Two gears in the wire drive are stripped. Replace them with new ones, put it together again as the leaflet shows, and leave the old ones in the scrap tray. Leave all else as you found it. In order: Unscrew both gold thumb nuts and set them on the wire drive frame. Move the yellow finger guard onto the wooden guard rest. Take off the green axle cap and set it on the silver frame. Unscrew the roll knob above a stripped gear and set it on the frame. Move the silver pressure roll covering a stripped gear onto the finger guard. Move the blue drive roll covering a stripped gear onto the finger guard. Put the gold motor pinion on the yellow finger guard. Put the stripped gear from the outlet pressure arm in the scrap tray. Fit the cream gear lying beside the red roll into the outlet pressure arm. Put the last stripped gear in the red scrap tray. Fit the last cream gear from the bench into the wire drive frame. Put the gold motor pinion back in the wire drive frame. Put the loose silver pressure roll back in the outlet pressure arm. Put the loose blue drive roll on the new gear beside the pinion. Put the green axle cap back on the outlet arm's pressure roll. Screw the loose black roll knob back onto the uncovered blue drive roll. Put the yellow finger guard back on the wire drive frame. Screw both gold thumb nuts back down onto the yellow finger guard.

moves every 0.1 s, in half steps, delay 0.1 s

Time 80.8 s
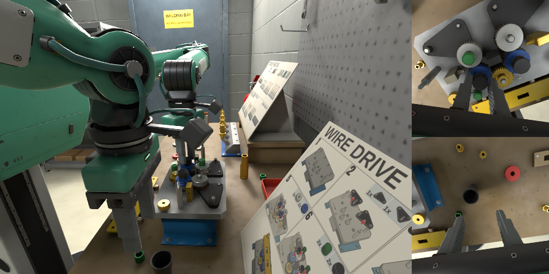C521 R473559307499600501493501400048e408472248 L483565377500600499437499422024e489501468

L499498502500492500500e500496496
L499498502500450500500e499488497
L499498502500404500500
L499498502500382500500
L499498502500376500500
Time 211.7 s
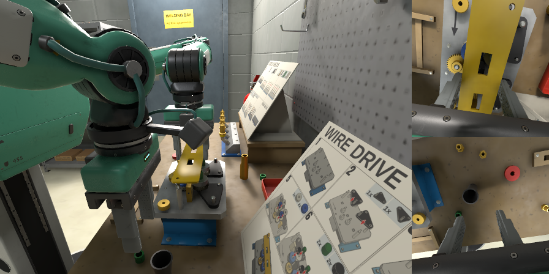C521 R473559307499600501493501400048e408472248 L488560368500600499600500493056e490497460

L499510502
L498516504
L497520501
L497518501
L497512501
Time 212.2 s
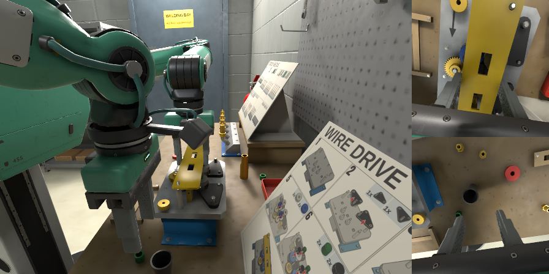C521 R473559307499600501493501400048e408472248 L488564368500600499600500493056e491499460

hold
hold
L499502502500500500514
hold
hold
L497500501
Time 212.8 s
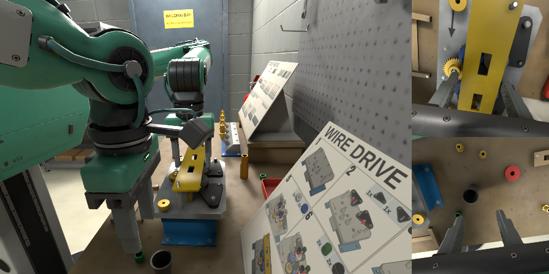C521 R472559307499600501493501400048e408472248 L488565368500600499600500493070e491500460

hold
hold
R499500511500500500489 L499490502
R498504526 L499476502
R497510553 L494466512500510500500
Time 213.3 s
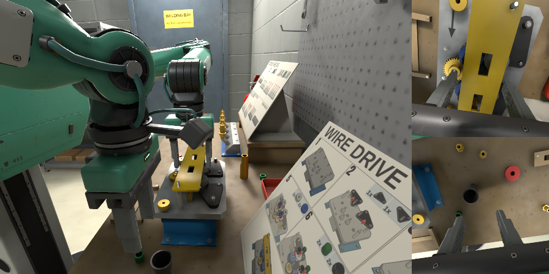C521 R473559307499600501493501400045e408472248 L488565368500600499600500493070e491500460

R499518585e558494546 L487468529500528500500
R498522607e572492565 L482478547500556500467
R498524616e575494573 L479488554500586500500
R498528609e570502570 L478496556500606500500
R498530591e562510563 L476498555500612500500
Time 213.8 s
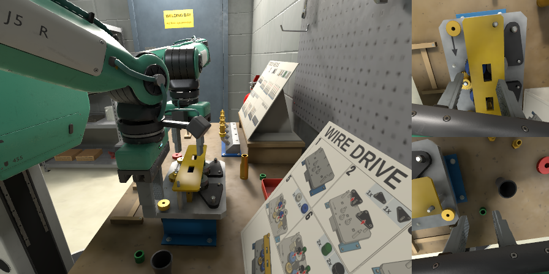C521 R472564329499600500493500400037e422470261 L485559376500600499590500456040e489498468

R497530562e546514546 L477498553502612501500
R498528530 L475498552502612501500
R496522507 L476504551500598500500
R496512498 L477512549500576500500e481512549
L482530538502546501500
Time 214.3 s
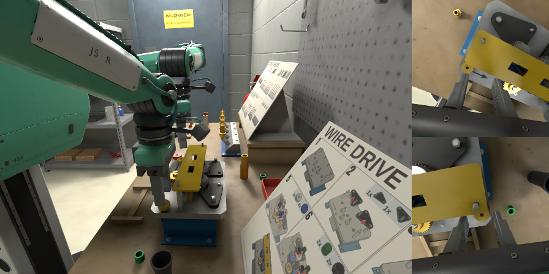C521 R472571343499600500492500400037e432473271 L479559390500600499513499401037e485501482

L493548519502520501500
L495554504
L498542499
R498500499 L498524499
L498510499
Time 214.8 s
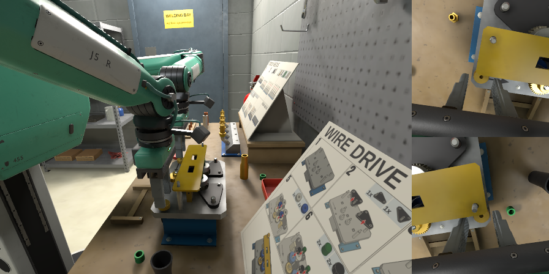C521 R472572343499600501492501400037e432473271 L477570395499600500492499400037e483507487

L498502499
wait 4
R498498499 L496498498
hold
hold
R496498498 L498498499
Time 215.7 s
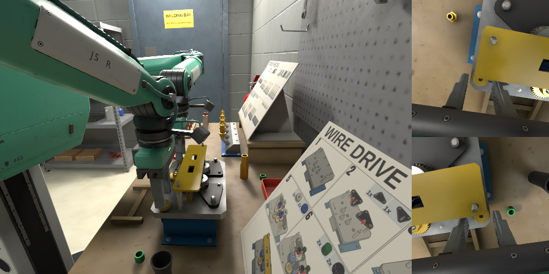C521 R472572342499600501493501400037e432473271 L477571395499600500493499400037e484508486

hold
R498500499 L498500499
R499510497 L498510499
R497520496 L498520499
R496522498 L498522499
R498516499 L498516499
R498508499
